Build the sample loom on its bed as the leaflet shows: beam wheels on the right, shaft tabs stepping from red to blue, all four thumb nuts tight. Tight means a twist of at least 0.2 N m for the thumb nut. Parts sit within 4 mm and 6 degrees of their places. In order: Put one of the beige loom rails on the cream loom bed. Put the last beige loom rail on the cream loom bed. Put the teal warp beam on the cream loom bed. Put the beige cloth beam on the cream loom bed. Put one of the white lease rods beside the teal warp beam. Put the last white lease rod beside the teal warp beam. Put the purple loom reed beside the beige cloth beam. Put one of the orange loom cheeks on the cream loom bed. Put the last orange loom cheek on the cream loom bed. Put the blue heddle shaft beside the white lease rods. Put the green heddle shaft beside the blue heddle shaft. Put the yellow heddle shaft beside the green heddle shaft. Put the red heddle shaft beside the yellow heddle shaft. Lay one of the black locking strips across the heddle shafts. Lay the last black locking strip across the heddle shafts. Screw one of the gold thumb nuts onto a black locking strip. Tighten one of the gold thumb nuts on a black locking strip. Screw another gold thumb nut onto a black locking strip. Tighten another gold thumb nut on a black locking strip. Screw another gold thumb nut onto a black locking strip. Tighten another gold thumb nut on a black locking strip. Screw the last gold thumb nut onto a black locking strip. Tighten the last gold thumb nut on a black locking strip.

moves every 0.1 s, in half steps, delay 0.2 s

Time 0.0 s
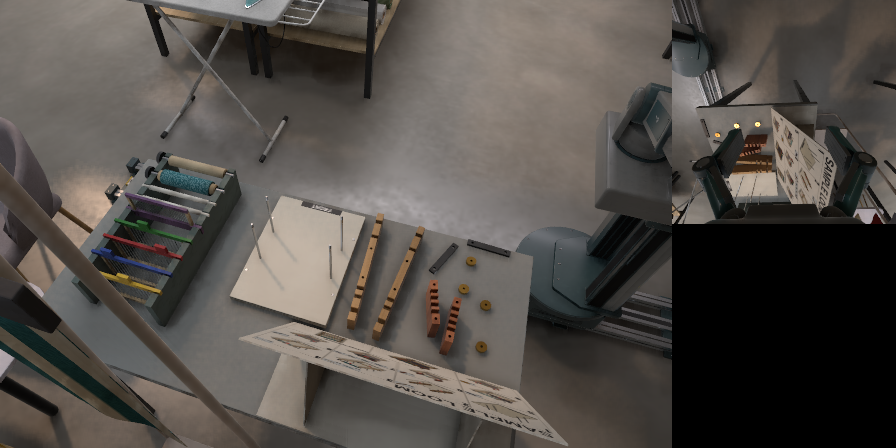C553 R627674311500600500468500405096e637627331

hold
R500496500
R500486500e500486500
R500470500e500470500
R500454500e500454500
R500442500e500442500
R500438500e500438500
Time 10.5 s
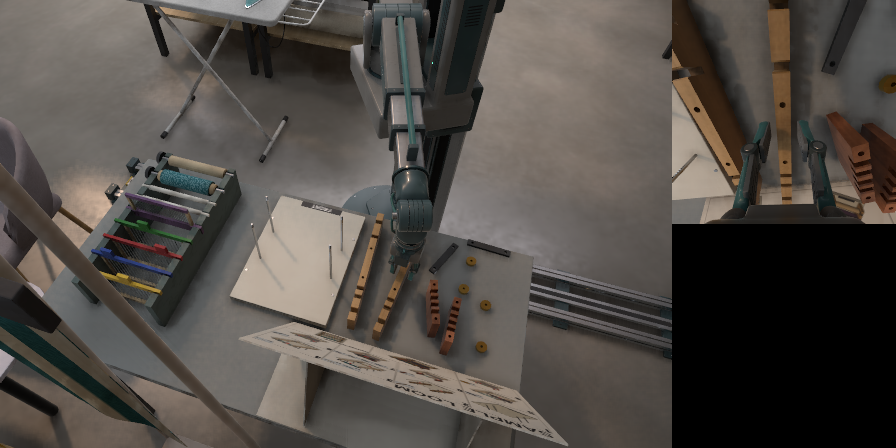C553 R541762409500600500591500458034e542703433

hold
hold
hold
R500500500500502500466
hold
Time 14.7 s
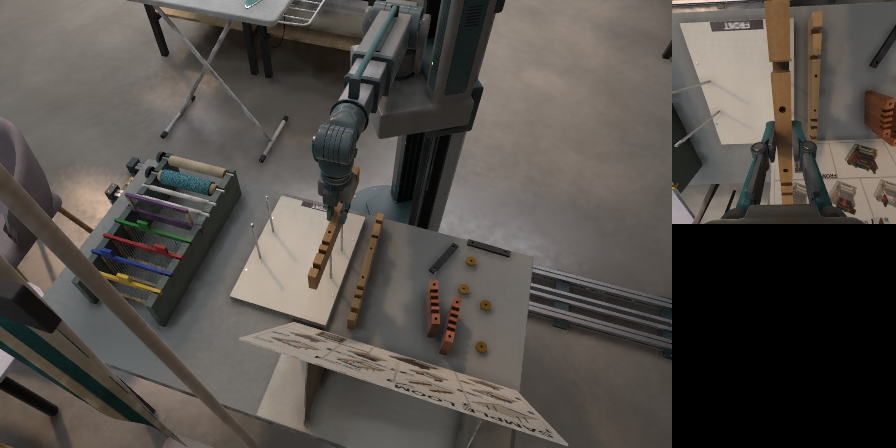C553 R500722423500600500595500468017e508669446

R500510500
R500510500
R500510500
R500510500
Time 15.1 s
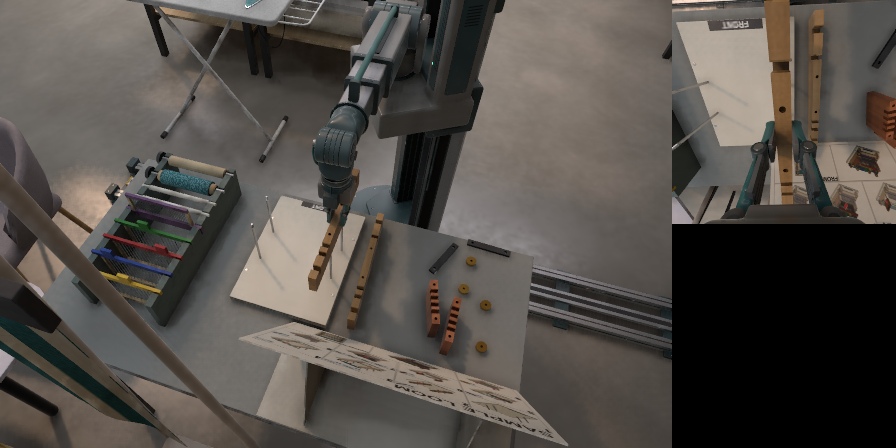C553 R500724423500600500595500468017e508670446

R500510500
hold
R500500500
hold
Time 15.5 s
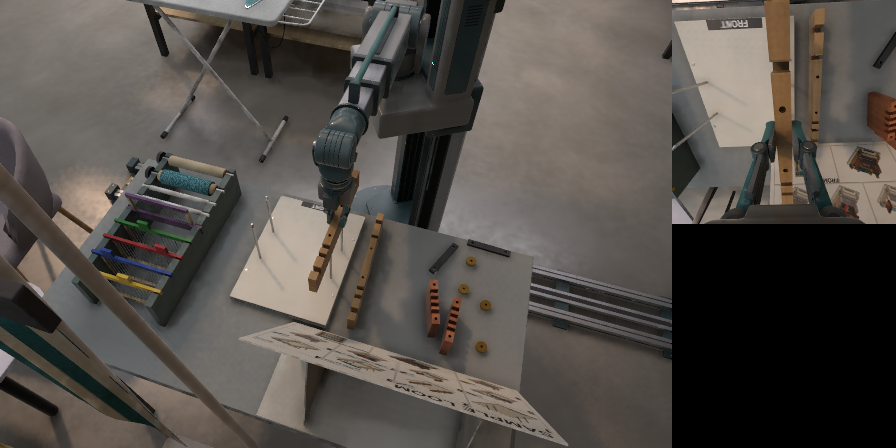C553 R500725423500600500595500468017e508671446

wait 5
R498500502
R496500502
R496500500
R498500496
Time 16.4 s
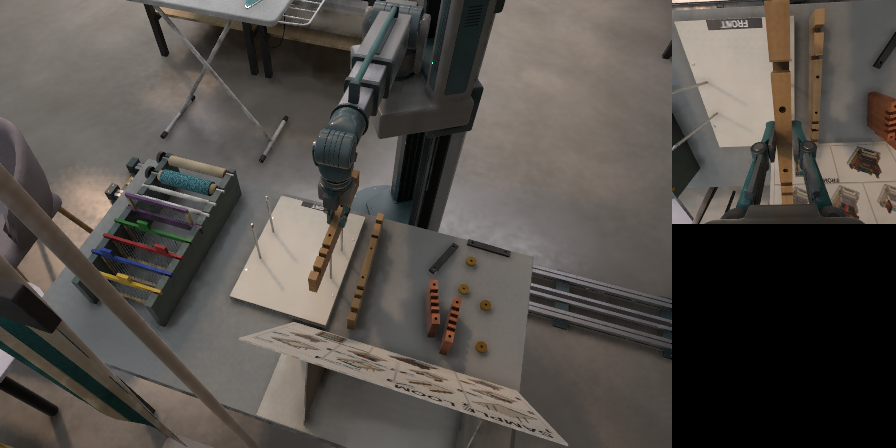C553 R500725423500600500595500468017e508671446

R501500494500500502500
R504502496
R506502497
R506502499
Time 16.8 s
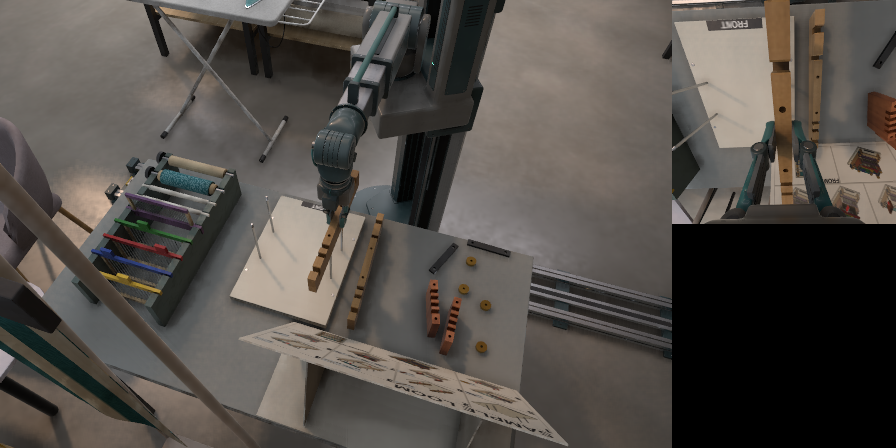C553 R500725423500600500595500468017e507672446

R502500502
R500500504
R496500504
R494500503
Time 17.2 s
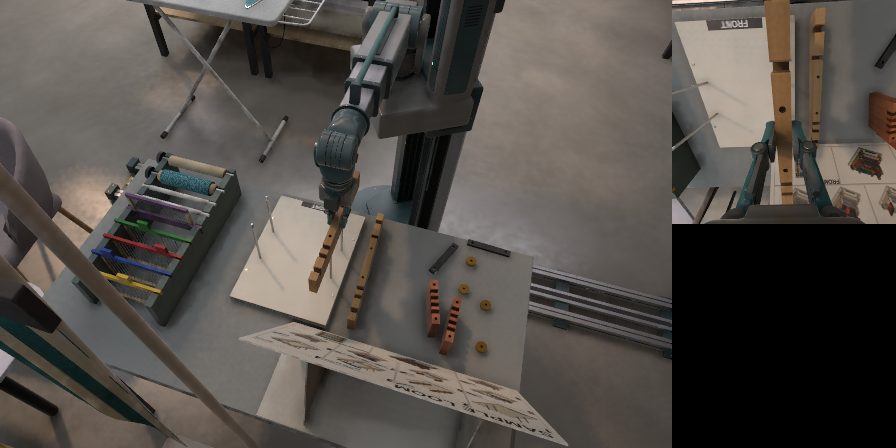C553 R500725423499600500595501468017e508672446

R496502498
R500502496
hold
hold
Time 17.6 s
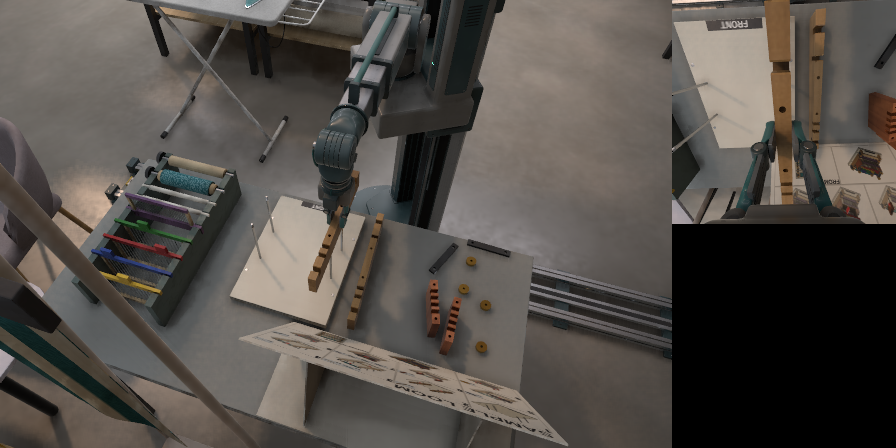C553 R500726423500600500595500468017e508672446

hold
R502518500
R500540500
R500570500
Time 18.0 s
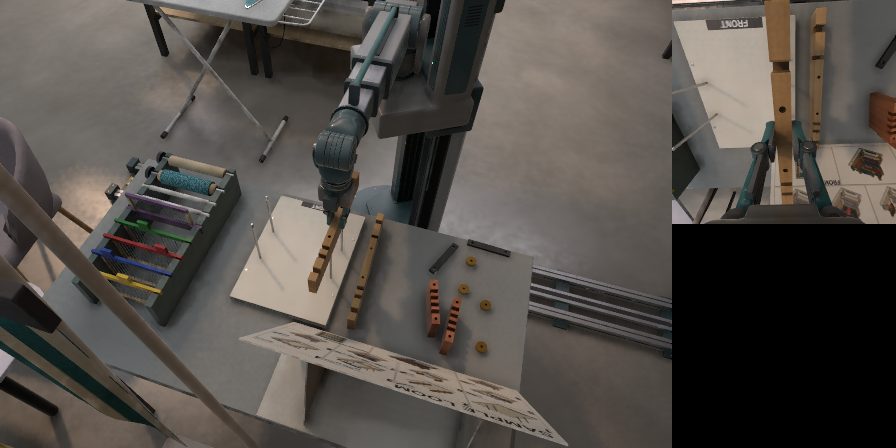C553 R500726423500600500595500468017e508672446

R500590500
R500602500
R502606498
R502598498
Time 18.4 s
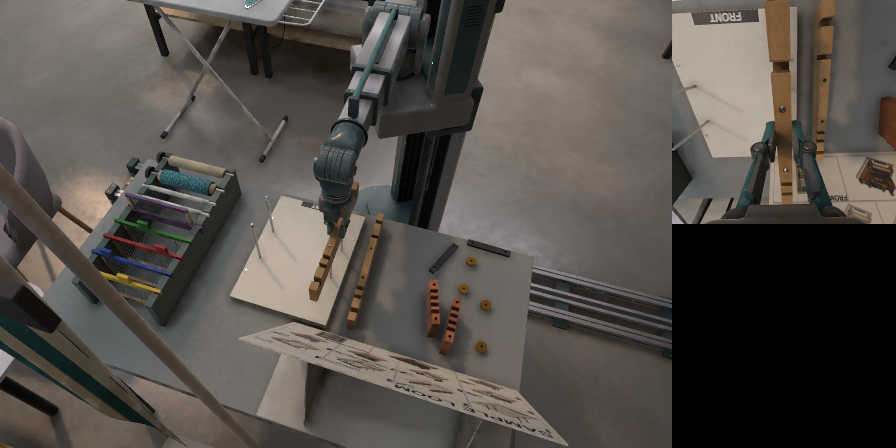C553 R500738423500600500595500468017e508681446

R502586498
R500566498
R500548498
R500526498
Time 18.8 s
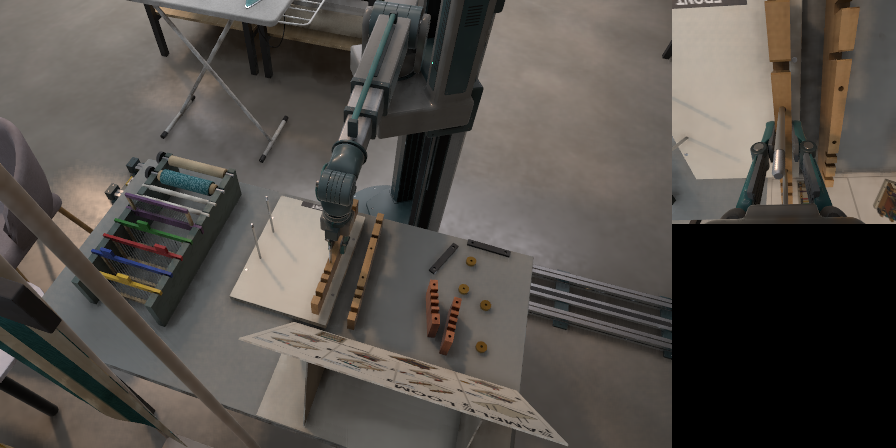C553 R500755423500600500595500468017e508695446

hold
hold
hold
R500500498500500500516
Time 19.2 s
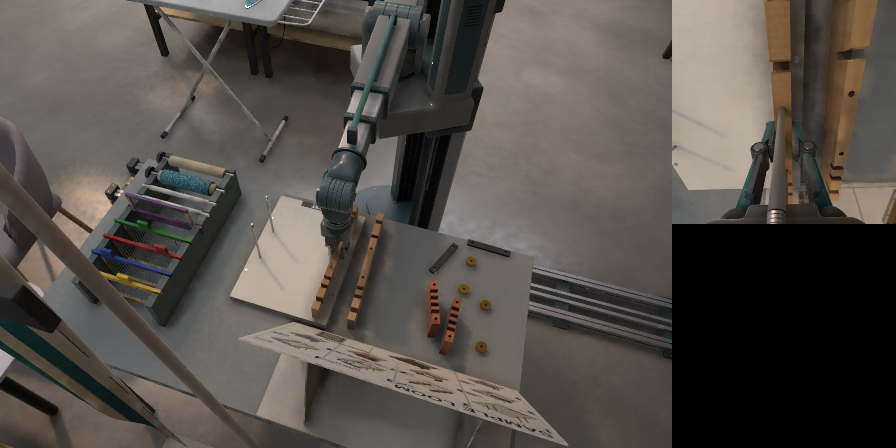C553 R500760423500600500595500468017e508701446

hold
hold
hold
hold
hold
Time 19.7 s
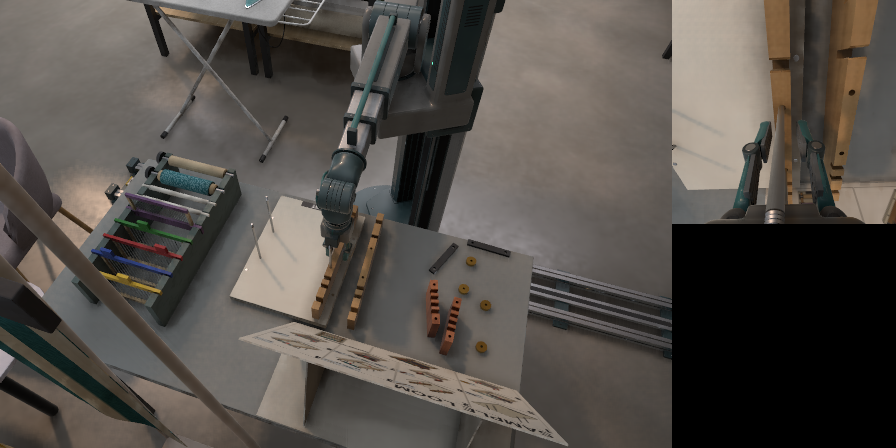C553 R500760422500600500595500468033e508701446

R500498500
R500486500
R500468500
R502446500
R510432497
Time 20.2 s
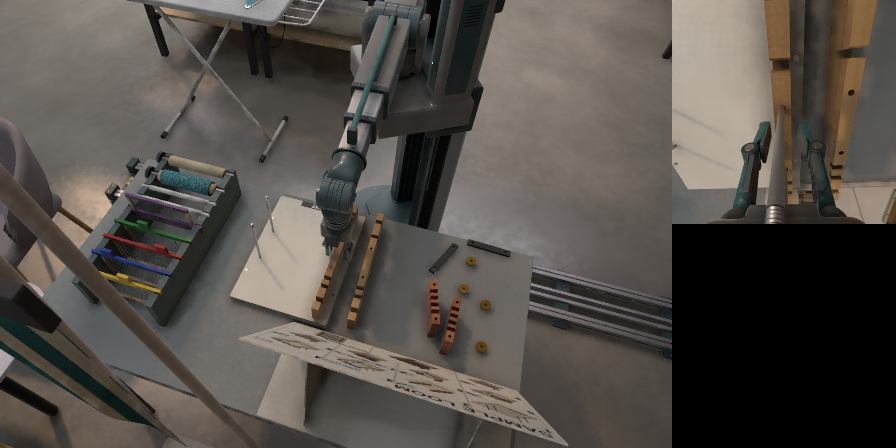C553 R500759422500600500595500468033e508700446

R539446491500496500500
R569472484500494500500
R584506480500492500500
R584526478
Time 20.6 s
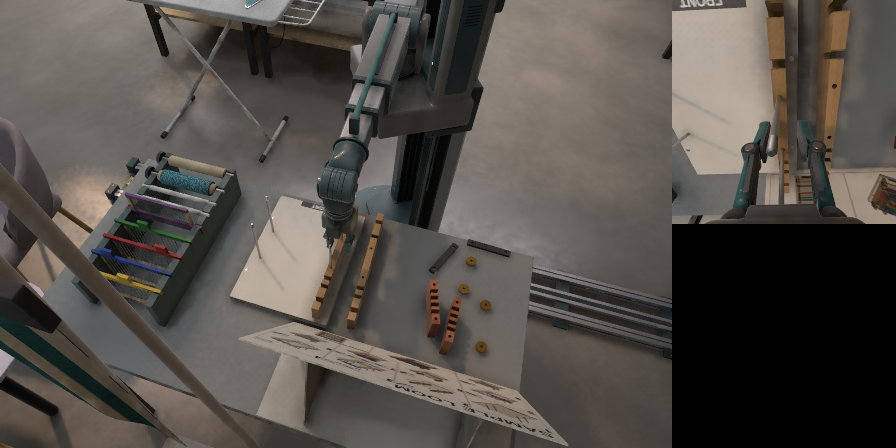C553 R502750422500600500595500468033e510692445

R568532482500496500500
R553526488
R532518494
R514512498
